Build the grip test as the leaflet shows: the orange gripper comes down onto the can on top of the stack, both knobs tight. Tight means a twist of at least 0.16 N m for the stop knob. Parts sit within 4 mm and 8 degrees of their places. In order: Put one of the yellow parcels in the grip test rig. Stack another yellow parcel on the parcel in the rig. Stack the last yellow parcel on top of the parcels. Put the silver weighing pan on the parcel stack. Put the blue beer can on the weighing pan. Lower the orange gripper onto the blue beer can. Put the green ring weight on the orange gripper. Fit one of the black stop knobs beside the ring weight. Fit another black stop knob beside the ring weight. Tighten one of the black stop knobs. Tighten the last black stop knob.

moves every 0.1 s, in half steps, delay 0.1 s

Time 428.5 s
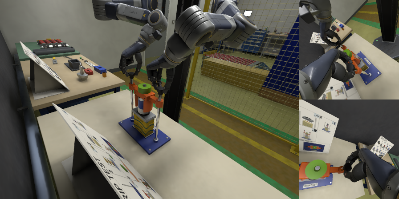C531 R483560399500600500403501475027t514525624i524567625m506568626r490543556l478542551e445496447 L514560363500600500555500416027t517474625i524433625m506432626r490458556l478459551e581512390

R501498504500434500500t500496500i500504500m500504500 L501500504500434500500t499503500i500496500m500496500
R501498504502408500500t500495500i500506500m500507500r500499502l500499501 L503500504500408500500t499506500i500493500m500493500r500501502l500501501e588550514
R501498504500396500500r500498504l500498504 L503498504500396500500i500495500m500495500r500501504l500501503
R501498504500394498500i500503500r500499503l501497504 L501496506500396500500
R501498504500398498500r500499506l501499505 L499498504500400502500i500499500r500501506l501501505e544556539
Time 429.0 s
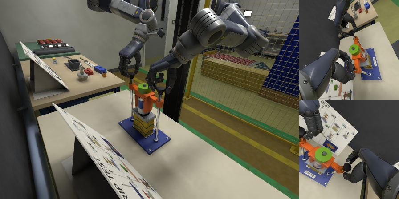C531 R483560399500600502453502412040t514519624i524574625m506575626r490541559l478540554e431487464 L514560363501600500599499485040t515480624i524426625m506425626r490459559l478460553e603524395

R500498502498406498500i500501500 L498498502500406502500
R500500502500412498500l500500503e485452550 L498498502500412500500r500501505l500500503
R500500500500422498500r500500502 L500498502500422500500r500500502l500500502
R500496500498438498500r500500502l500500502 L502500500500438500500r500500502l500500502
R500496500498450498500e508458501 L502500502500450500500
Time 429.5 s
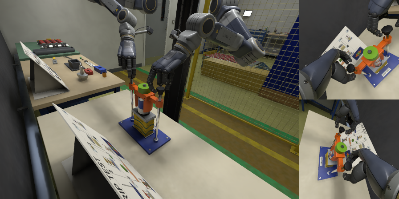C531 R482560400499600502524502403041t514519624i524574625m506575626r490541564l478539558e427474477 L513560364500600500584500554041t515481624i524426625m506425626r490460565l478460558e606533401

R500496498498454498500e500494502 L501500504500454500500
R500498498498456500500e483550519 L501500504500454500500
R500500502500452500500e477598529 L498500502500452498500
R500498502500440500500e486628523 L498498502500442498500
R500498502500430500500e504630501 L500498502500432500500
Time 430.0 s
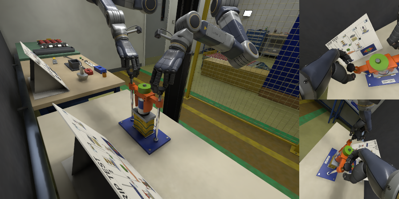C531 R482560399499600500569501428041t515519624i524575625m506575626r490541565l478540559e425490481 L513560364500600500545500589041t515481624i524426625m506425626r490460566l478460559e599535402

R502500502500424500500e521616480 L502500502500424500500
R502500502500410500500 L502500500500410500500e421482490
R502500502500398500500t500504500i500496500m500495500e538528420 L502500500500400500500t500496500i500504500m500505500
R502498500500410500500t500512500i500488500m500487500 L500498502500412498500t500488500i500511500m500513500
R502500502500432502500m500487500 L501498504502434498500t500488500i500511500m500513500
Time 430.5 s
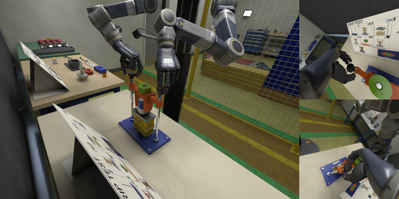C531 R482560399500600500600500495036t515521624i524572625m506572626r490541565l478540559e432507468 L513560363499600500472500596036t515479624i524428625m506428626r490460566l478460559e578532401

R502498502498462502500t500511500i500490500m500494499 L503498504500462500500t500489500i500511500m500506499
R500498502498490502500t501502499i499499499m500498498 L503500504500492500500t501495498i499500499m500504497r500500499
R501500504500524502500t501510497i498497498m500495497r500500498l501500498e491498516 L501500504500524500500t501488496i498502498m499507496r500500497l501500498e521498494
R501500504500554502500t502517494i498493497m500491496r500500497 L503500504500554500500t502482493i498505497m499510495
R500500502500582502500l501500497e469506567 L502498502500582500500t501486496m500509497r500500497l501500497
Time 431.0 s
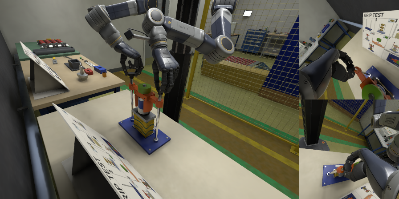C531 R482560399499600500600501505025t514527624i524567625m506567626r490541564l479540558e432506469 L513560363500600500463500593025t516473624i523433625m506433626r490460564l479460558e580532401

R500500502500600500500t502517495i499490498m499488496r500500497 L502498502500600500500t500486496i499507499m500510497r500500497
R500498502500598500500r500500497l500500498e472490568 L503498504500596500500t499483496i499508499m500510497r500500497l500500498e586508501
R500498502500586500500l500500498 L502498502500584500500t499485496i499507499r500500497l500500498
R500500502498580500500m500489496r500500497l500500498 L502498502500578500500t498484495i499508497m500511496r500500497l500500498
R500500502498576500500 L502498502500576502500t498483495l500499498e551494501
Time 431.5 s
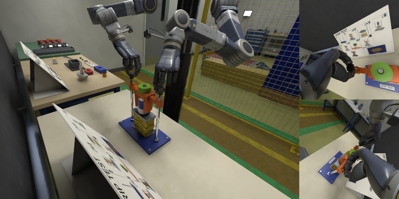C531 R482560399499600501571501429023t514528624i524566626m506567626r491541560l479540555e425503484 L513560364501600500544500590024t517472624i524434625m506433626r490460560l479460554e600534401

R501500504500574500500r499501497l500501498e497494507 L502498502500572502500i499508498r500499498l500499498
R501500504500572500500 L502498502500570502500r500499498l500499498
R501500504500576500500 L502498500500576500500
R500500502500582502500i498490497r500501499l500501499 L502498500500582500500
R500500502500588502500 L502498500502586500500r499499499l500499499
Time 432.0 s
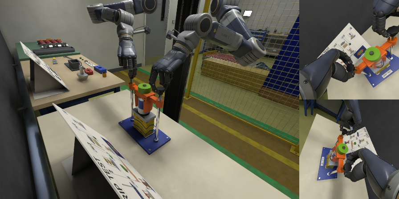C531 R483560399500600501507501400023t514528624i524566626m506567626r490541557l478541552e427507482 L514560364501600500592499538024t516472624i524434625m506433626r490459557l478459552e608530399

R500500502500594502500e537536426 L502500500502592500500
R500498502500598500500 L502500500500598502500
R500498502500604500500e562532407 L500500500500604502500r500498499
R498500502500610502500 L500500500502610500500
R500500502502596502500e563508421 L500498500502598500500
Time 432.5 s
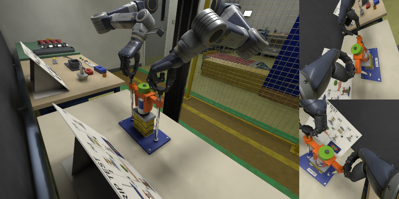C531 R483560399501600500424501435024t515527624i524566625m506566625r490542557l478542552e441518460 L514560363500600500586500449024t516472624i524434625m506433626r490458556l478458551e592518391

R500498502502574502500t502516495i499492497m500491497r500501499l500500499e542480440 L498498502500574500500t498484495i499507498m500510496
R499498504500546502500t501507498i499496499m500496499e521468460 L498498502500546500500t499493498i500503499m500505498
R501498504500520500500t501500500i500501500m500501500r500499500l500500501 L498498502500520500500t500501500i500499500m500499500
Rt500499500i500502500m500502500r500499501l500500501e499488494 Lt500502500i500498500m500498500
Rt500498500i500503500m500503500 Lt499503500i499497500m500497500
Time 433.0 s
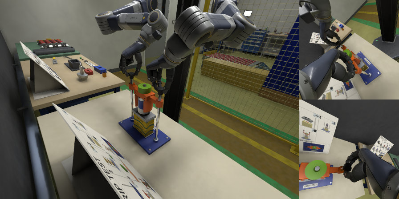C531 R483560399501600500402501479026t515525624i524567625m506568626r490542556l478542551e447513451 L514560363500600500552500415027t517474624i524433625m507432626r490457556l478458551e580511390

Rt500496500i500504500m500504500 Lt499503500i500496500m500496500
Rt500493500i500507500m500506500r500499502l500500501 L501498504t499506500i500493500m500494500r500502502l500501501
Rt500495500r500499504l501498505 Li500495500r500503504l501502505
Rl501499504 Lt499504500r500500505l500501504
Rr500499506 Lr500501504l501502504
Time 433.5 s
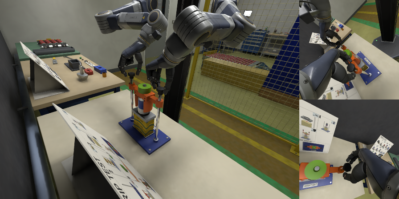C531 R482560399501600501402501478040t515519624i524575625m506574626r490541560l478540555e447513451 L513560363500600500552500415040t516480624i524425625m507425626r490459559l478460554e580511390

R500498500l500500502 L503500504r500500502l501502503
Rr500500504 Lr500500502l501501503
Rl500500502 Lr500500502
L502498502r500500502l500500502
Rl501500501 Lr500500502
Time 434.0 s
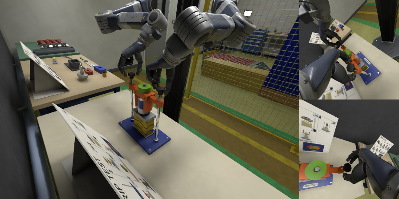C531 R482560399501600501402501478041t515519624i524575625m506575626r490540565l478540558e447512451 L514560363500600500552500415041t515481624i524425625m507425626r490459563l479461558e580511390

R502500502500494500500e496488499 L501498504500494500500r500500502l500500501
R502500502500474500500e479466506 L501498504500474500500r500500502
R500498502500450500500l500499501e463458521 L502500502500450500500
R501498504500426500500 L503498504500426500500
R501498504500408500500 L503498504500408500500e587548521
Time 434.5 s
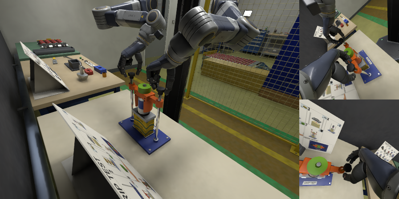C531 R483560399500600501416501445041t515519624i524575625m506575626r490540566l479539559e439505456 L514561363501600500579500439041t515481624i524425625m507425626r490459566l479461559e592518391

R501498504498400500500 L501498504500400500500
R501498504498398498500 L501498504500400500500
R499498504500400498500 L499498506500402502500
R498500502500406498500e466460571 L499498504500404502500e518546533
R500498500500418498500 L498498502500416500500
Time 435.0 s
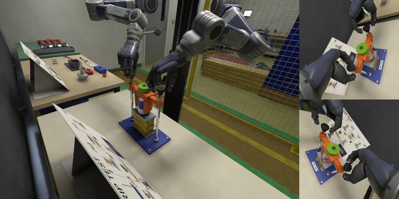C531 R483560400499600502487502401041t515519624i524575625m506575626r490540566l478539559e426496478 L514560364500600500598500519041t515481624i524425625m507425626r490459566l479461559e607530399

R500498500500428498500 L500500500500428500500
R500498500498434498500 L500500502500434500500
R498498500498438498500 L500500502500436500500
R498496498500438498500 L502500502500438500500
R500498498500438500500 L500498502500438498500
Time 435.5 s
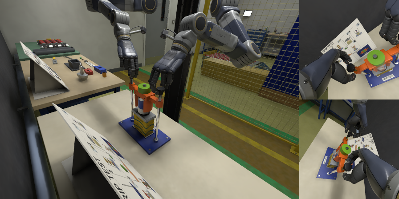C531 R482560399499600501551501414041t515519624i524575625m506575626r490540566l478539559e424490482 L514560363499600500565500576041t515481624i524425625m507425626r490459566l479461559e602536402

R504498499498430500500e511582492 L501500504500432498500e452496492
R502498502500420498500 L500500502500422500500
R501500504500414500500 L500500500500414500500e428482485
R502500502500408500500 L500500500502408498500
R502500500500410500500t500506500i500494500m500492499 L502498502500410498500t500493500i500506500m500508499
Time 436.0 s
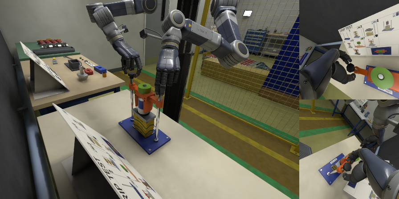C531 R482560399499600500595501470041t515519624i524575625m506575626r490540566l478539559e429504473 L513560363499600500498500600041t515481624i524425625m507425626r490459566l479461559e585533400

R502498500500426500500t500512500i500488500m500487499e533496433 L503498504500426500500t500488500i500512500m500513499e429480501
R502498502500448500500t500511500i500488500m500487500 L503498504500450500500t500488500i500512500m500513500
R503498504500474502500t500510500m500501500 L503498504500474498500t500494500i500505500m500501500
R501500504500502502500t501503499i499498499m500498498 L503500504500502498500t501493498i499500499m499502498r500500499l500499499
R499500504500534502500t501511496i498496498m500495497r500500497l501500497 L501500504502534500500t502486495i499503498m499506496r500500497l501500497
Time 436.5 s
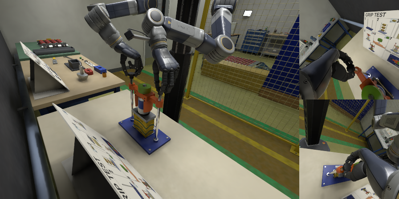C531 R482560399500600500598500519025t515526625i525567626m506567626r490540566l478539559e434504463 L513560363500600499451501587026t515475625i524434626m507432626r490459566l479461559e575531401

R501500504500562502500t502517494i498492497m500491496e473502552 L502500502502562500500t502483494i498506497m499509496l501499497
R500500502498590502500t503516495r500500497 L502500502500588500500i499508498r500500497
R500500502498600500500t503517495i499490497m500489496r500500497l501500498e467490577 L502498502500600502500t500483495i499509498m500510497r500500497l501500498e593512499
R502498502498590498500l501500498e474464556 L502498502498590502500l500500498
R502498502500578498500r500500497l500500498 L502498502498576500500t499483495r500500497l500500498
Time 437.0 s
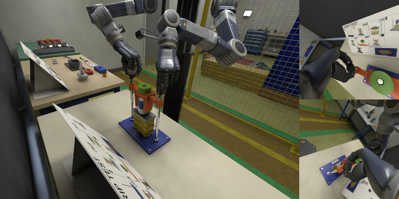C531 R482560399499600500587501451023t514528624i524567625m506567625r490540562l479539556e426501480 L513560363500600500520500598024t517473624i524434625m506434625r490459561l479461555e595534401

R500500502500572500500t503517495m499490497r500500497l500500498e487444519 L502498502500570500500t498483495l500500498
R500500502500568500500e492428503 L502498502500566502500r500499497l500499498
R503498504498562500500r500501498l500501498 L502498502500562502500
R503500504498560500500 L502498502500560500500
R503500504500562500500 L502498502500562500500r499499498l500499499
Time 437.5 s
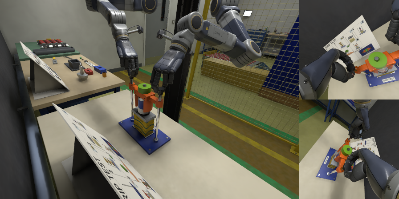C531 R482560399499600501540501408023t515527624i524567625m506566625r491540558l479540553e424487482 L514560364500600500574500567024t516473624i524434625m506434625r490459558l479459552e606533401

R502500502502570500500r499501499l500501499 L502498502502570500500
R502500502500578500500 L502498500502578500500
R502498502498584500500e524542445 L502498500500582502500
R502500500500592500500i498491498r500501499l500501499 L502500500500590502500
R502500500500600500500e549538412 L502500500502600500500
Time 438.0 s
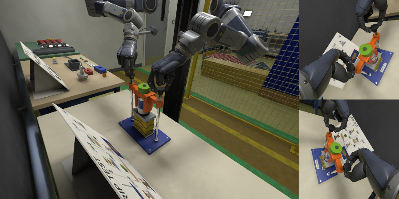C531 R482560399500600500470501405023t515527624i524566625m506566625r490541557l478541552e429498470 L514561364500600500600500502024t516473624i524434625m506434625r490458556l478459551e604526396

R502500500500606502500 L502500500502606500500
R502500500502608502500e571538410 L502500500500608500500
R502500500502592500500e560504426 L500498500500592500500
R502500502502570502500t503515496i499494498m500494498r500501500e546472441 L500498502502570500500t498487496i499507498m500508497r500499500
R502498502502542502500t502506499i500498499m500497499e528468462 L500498502500540500500t499495499i500503499m500503499
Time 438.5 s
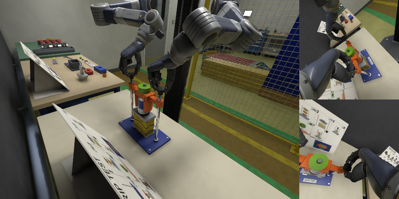C531 R482560399501600500406501466023t513526624i524565625m506565625r490542556l478542551e444502450 L514561363500600500562500422024t516473624i524434625m506434625r490458556l478459551e582512390

R502498500502514500500t500499500i500501500m500501500r500499500e509472484 Lt500501500i500499500m500499500r500501500
R500498502500480500500t501498500i500502500m500502500r500499500e491466504 L502498502500480498500t500502500i500498500m500498500r500501500
R500500502500450500500t501497500i500503500m500503500 L502498502500450498500t500503500i500497500m500497500
R503500504502420500500t501497500i500505500m500504500 L502500502500420500500t500503500i500496500m500496500
R503500504502400500500t501494500i500507500m500507500r500498502l500499501 L503500504500398500500t499505500i500494500m500494500r500500503l500501503e598554523
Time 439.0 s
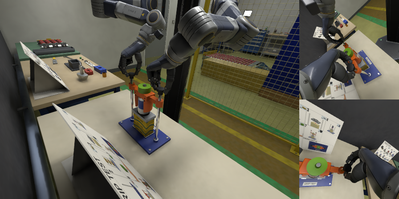C531 R482560399500600500412500453030t514523624i524568625m506568625r490542556l478542551e439494453 L514561363501600500573499431031t516476624i524431625m506430625r490458557l478459551e591518391

R501498506500394500500t501496500r500499506l501498505 L501498506500394500500r500501504
R499498506500396500500m501504500r500499505l500498504e445466589 L499496506500398502500t499503500e558556538
R499498504500402500500l501498504 L499498504500404502500r500501505l501502503
R500498502500410498500r500500502l500499504e473454564 L498498502500410500500l501502503
R500500502502416498500r500500502 L498498502500416500500r500500504l501501503
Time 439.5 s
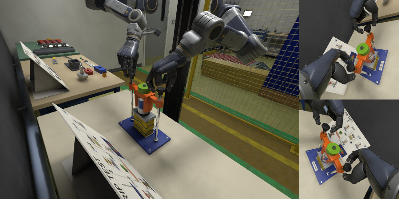C531 R483560399499600501488501401041t515518624i524575625m506575625r490540562l479539556e427483474 L514560363500600500598500520041t515480624i524425625m506425625r490460562l478461556e607531399

R500498502500428498500r500500502l500500503 L500498502500428500500r500500502
R500496500498444498500r500500502 L502500502500444500500r500500502l500500502
R500498498500452498500r500500502 L502500502500452500500
R500498498500454498500r500500502 L500500502500452500500
R500498500498452500500e484572521 L500500502500450500500
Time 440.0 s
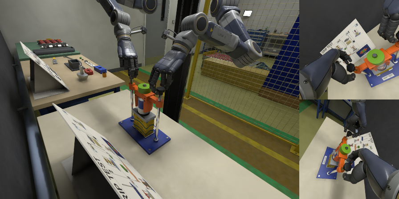C531 R482560399499600501546502411041t515518624i524575625m507575625r490540565l478539560e427475477 L514560363500600501569500572041t515481624i524425625m506425625r490460566l478461559e603535402

R500498502500442500500e482620526 L501500504500444498500
R500498502500432498500e498634511 L499498504500434498500
R500498502500426498500e516620487 L498498502500428500500
R500502502500414502500 L500502500500416500500e427488491
R502502502500400502500t500501500i500499500m500498500 L504500499500400500500t500499500i500501500m500502500
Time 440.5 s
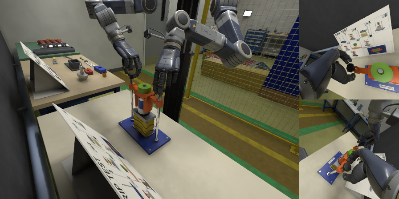C531 R482560399500600500589500454041t515518624i524575625m507575625r490540566l478539560e428504477 L513560364499600500515500599041t515481624i524425625m506425625r490460566l478461559e590535401

R504498499500406500500t500510500i500491500m500490500 L502498500500406500500t500491500i500510500m500510500e412476496
R504498501500424500500t500512500i500489500m500488500 L500500502500426498500t500489500i500512500m500512500
R502498502498454502500t500511500i500489500m500488500 L503498504500454498500t500490500i499512500m500512500
R501498504498482502500t500502500i499500500m500499499 L503498504500482500500t500503500i499505500m500500499
R499500504500514502500t501506498i499498499m500497498r500500499l501500499 L503498504500514500500t501496499i499502499m500504498
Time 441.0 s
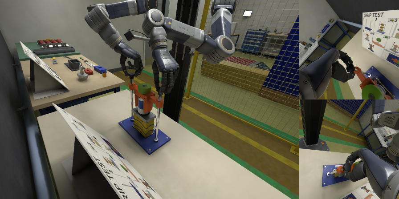C531 R482560399500600499598500518025t515526625i524567626m507566627r490540566l478539560e434504463 L513560363499600499451500587026t515475625i524435626m506434627r490460566l478461559e574531401

R498500502500544502500t501514496i499495498m499494496r500500497l501500497 L501500504502546500500t502487497i499504498m500507497r500500497l501499498
R500500502500574502500t502516495i499491497m499490496e470506560 L501500504502576500500t502480495i499508497m500509497e570512493
R500500502500598502500r500500497l501500497 L503500504500598500500t500484496i499507498r500500497l501499497
R502498502498598500500t502517496i499490498m500489497r500500497l501500497e468478569 L503498504498596500500t500484496i499508498r500500497e587510500
R502498502498582498500r500500497e473436543 L503498504500580500500t500483495m499509497l500500498
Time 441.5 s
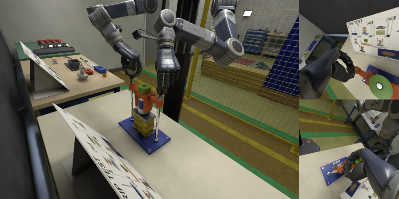C531 R482560399499600501591501459024t514528624i524567625m506566625r490540562l479539556e427503479 L513560363500600500510500600024t516474624i524435625m507434625r490460563l479460557e593534400

R500498502500572500500t503517495r500500497l500500498e481396518 L502500502500572500500i498509497r500500497l500500498
R500500502500568500500e494392499 L502498502500566502500l500500498
R500500502498560500500r500501497l500501498 L504498501500558502500r500499497l500499498
R500500502498552500500e514422477 L502498502500552502500
R503500504500548500500 L502498502500550500500t499484495r500499498l500499498
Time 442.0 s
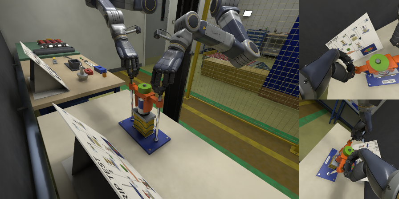C531 R482560399499600501549501413023t515527624i524566625m506566626r491540558l479540553e426478479 L513561364500600500567500575024t516473624i524434625m506434626r490459559l478460553e605534401

R503500504500550500500t501516496i498492498m500492497r499501499l500501499 L502498502500550500500
R503500504500558500500t501512497i498494498m500493497 L502498502502558500500r500499498l500499498
R503500504500570500500t502514496i498493498r499501499e502550477 L502498502502570500500
R502500502500580500500t502517495i499492497m499491496r500501499l500501499 L504498501500578502500
R502500500500588500500t502518495i499491497m499490496r500502499e525546436 L504500499500586502500r499499499
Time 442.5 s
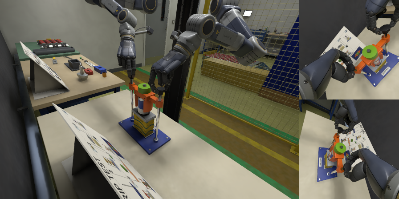C531 R482560399500600501495501400024t515527624i524567625m507566625r490542557l479541551e427485473 L513561364501600500597499526024t515473624i524435625m506434626r490458556l478458551e607529399

R502498500500596500500i499491498 L504500499500594500500
R502498500500604500500t503518495m500491497e553540411 L504498499502602500500
R502500500500610502500e563540409 L502500500502608500500
R502498500502602502500e567538421 L502498500500602500500
R502498500502582502500e554516441 L502498500500582500500t499484495r500499500
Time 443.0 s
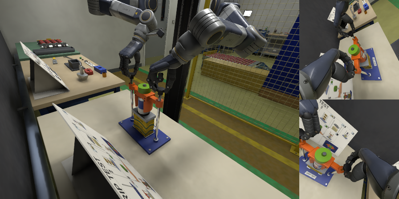C531 R482560399501600500416501446023t514527624i524565625m506565625r490543556l478542551e441496452 L514561364500600500578500438024t515473624i524435625m506434626r489457556l478458551e589516390

R502500500502556500500t502510498i499496499m500495499e536488461 L500498500502556500500t499491498i499505499m500505498
R500498500500528500500t501501500i500499500m500499500e520480478 L500498500500528500500t500499500i500501500m500501500r500501500
Rt501499500i500501500m500501500 Lt500501500i500499500m500499500r500501500
Rt501498500i500503500m500502500 Lt499502500i500498500m500497500
R502500502t501497500i500504500m500504500e502494498 Lt499504500i500497500m500497500
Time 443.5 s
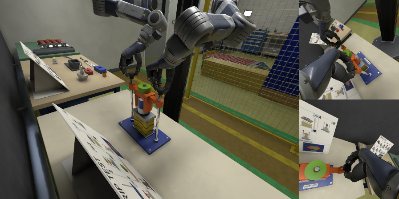C531 R482560399500600500402500478027t513524624i524566625m506567626r490543556l478542551e445494447 L514561363499600500552500415027t516475624i524433626m506432626r490458556l478458551e580511390

Rt501494500i500507500m500508500r500499502l500499501 Lt499507500i500493500m500493500r500500502l500501501
Rt501494500i500506500m500507499r500498504l500499504 Lt500505500i500493499r500501504l500502504
Rt501497500r500497505l501498504 Lr500502507l500501503
Rr500499506l500500504 Li500499500l501501505
R500498502500490500500l500500502 L503498504500490500500m501500499r500500504
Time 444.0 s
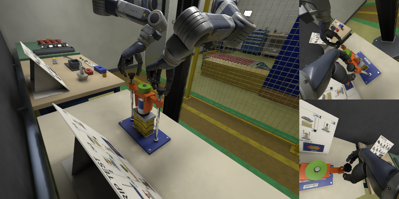C531 R482560399501600500402501478041t514518624i524574625m506575625r490540561l478540555e446493446 L514561363500600500552500415041t515481624i524425625m506425626r490460561l478460554e580511390

R500498502500470500500r500500504l500500502 L503498504500470500500r500500502l500500503
R500500502500444500500l500500502e472478527 L503500504500444500500r500500502l500500502
R503500504500420500500r500500502 L503498504500420500500r500500502
R503498504500406500500r500500501l500500502e447462565 L503498504500406500500l501500501
R501498504500400500500 L501498506500400500500l501500501
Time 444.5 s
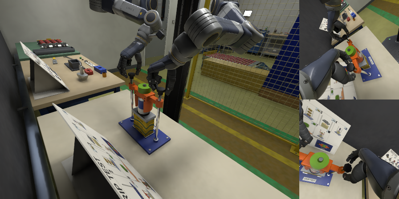C531 R483561399500600501431501428041t514518624i524574625m506575625r490540566l478540558e436486456 L514561363501600500591499458041t515481624i524425625m507425625r490460566l478460558e598522393

R499498504500400498500e450464584 L499498506500400502500e564536527
R499498504500402498500l501499501 L497498505500402502500e540540529
R500498502498410498500 L498498502500410502500e512546532
R500498500498430498500 L500498502500430502500
R500498500500448498500 L500498502500448500500
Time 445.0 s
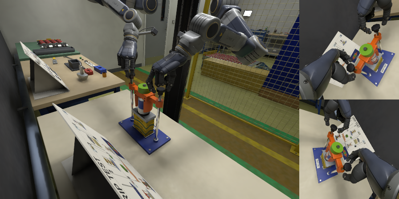C531 R482561399499600501509501400041t514518624i524574625m506575625r490540566l479539560e428475474 L514560364499600500591501541041t515481624i524425625m507425625r490460566l479460559e607532401

R500498500500454498500 L502500502500454498500
R500498500500454500500e505476503 L502500502500454500500
R500498500500456500500 L501500504500454500500
R500498502498456500500e483548517 L501500504500456500500
R500500502498456500500e473588529 L498498502500458500500
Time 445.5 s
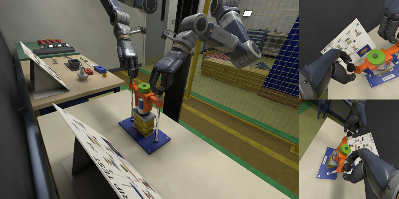C531 R482560399499600501546501411041t514518624i524574625m506575625r490540566l479539560e427473477 L514561363499600500568501573041t515481624i524425625m507425625r490460566l479460559e603536403

R501500504500456498500e480600526 L498500502502458500500
R500498502500450500500e492606514 L500500502502450500500e464498494
R502498502500432500500e507616495 L502498502500434498500
R502500502500418500500 L502500502500418498500e435484487
R502502502500408500500 L500500502500408500500
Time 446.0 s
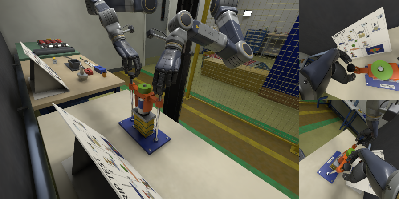C531 R482560399500600500585500447041t514518624i524574625m506575625r490540566l479539560e426500478 L514561364500600500522500597041t515481624i524425625m507425625r490460566l479460559e592535401

R500500500500404502500t501504500i500496500m500497500 L500498500500406500500t500497500i500503500m500503500e411478494
R502498502500418502500t501512500i500488500m500489500 L500500502500420498500t500489500i500512500m500511500
R502498502498440500500t500512500i500488500m500489500 L502498502500440498500t500489500i500512500m500511500
R503498504498464500500t500511500i500494500m500488500 L503498504500466500500t500489500i500511500m500511500
R501498504500488502500t500502498i499497498m500501499 Lt500498499i499501499m499501499
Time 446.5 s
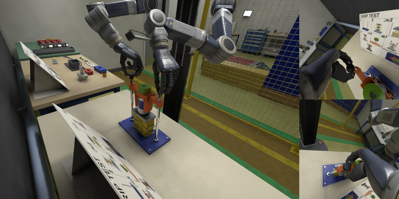C531 R482560399501600499599500516025t515526625i525567626m506567626r490540566l479539560e434503463 L513561363500600500453500588026t515475625i524434626m507433626r490460566l479460559e574531401

R500500502500522502500t501510496i498494497m500498497r500500497l500500498e492496512 L503500504500520500500t501491497i498504498m499504497r500500498l500500499
R500500502500552502500t501517494i498491497m499495496 L503500504500552500500t502484495i498507497m499507496r500500497l500500497
R501498504500580502500r500500497l501500497e469498563 L503498504500580500500t501482495i499510497m500508497e576512492
R500498502500598500500t503516496i498489498m500492498r500500497 L503498504500600500500t500482495m500508497r500500497l501499498
R502498502498594500500r500500497l501501497e473474562 L503498504500594500500r500500497l501499498
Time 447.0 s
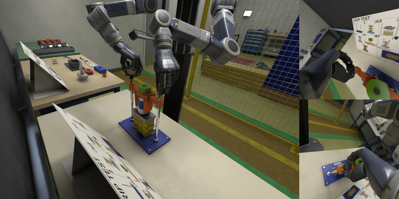C531 R482561399499600501596501474024t514528624i524567625m506568624r490540563l479539557e427502476 L513561363500600500494500600024t516473624i524435625m506434625r490460563l479460556e589534400

R502498502498582500500r500500497e479446540 L502498502500580500500l501499498
R500500502500574500500r500500497l500500498 L502498502500574502500i498510497m500509497r500500497l500500498
R500500502500566500500r500501497l500500498e494436503 L502498502500566502500
R500498502498560500500e503432491 L502498502500560502500r500499497l500500498
R502500502500556500500e507442481 L502498502500556500500e531486494
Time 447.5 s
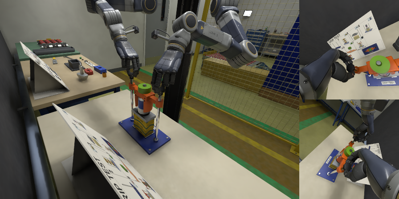C531 R482561399499600501554501416024t515528624i524567626m506567625r490541558l479540553e425485481 L513561364500600500562500579024t516473624i524434625m506433625r490460559l479460553e604534401

R502500502500554500500r499501498l500501498 L502498502500554500500
R502500502500558500500 L502498502500558500500t499483495r500499498l500499499
R502500502500568500500 L502498502500568502500
R502500502500578500500t503517495r500502499l500501499e512548463 L502498500500576502500e501490494
R502500500500586500500 L504498499502584500500r499498499l500500499e484468477
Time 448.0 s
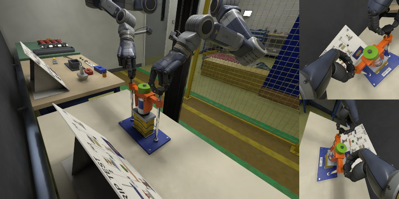C531 R482561399500600501491501400024t515527624i524566626m506566625r490542556l478541551e426489476 L514561364500600500597500524024t515473624i524435625m506433625r490458556l478458551e607530399

R502500500500594502500 L502498500502594500500
R502500500500602502500e551540409 L502498500500600500500
R500500500502608500500 L502498500500606500500
R500498500502606500500e567540419 L502498500500606500500
R500500500502588502500e559512432 L500498500502588502500
